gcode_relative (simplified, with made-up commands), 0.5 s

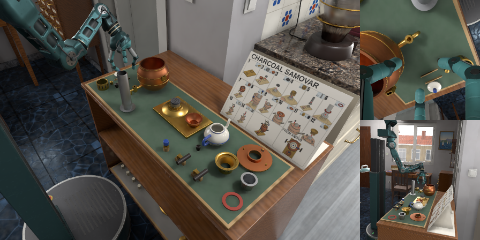R 475 105 155, 3 -4 -100, -47 88 -5, 70, tips 0 -43 152, 38 22 153, -38 22 152. Base. Camera -19 -886 778, 48 57 -67, 77 -64 0

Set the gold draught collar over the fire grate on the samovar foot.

G91 G1 X-69.3 Y80.6 Z-57.5 A1.4 B1.5 C24.7 S70.6
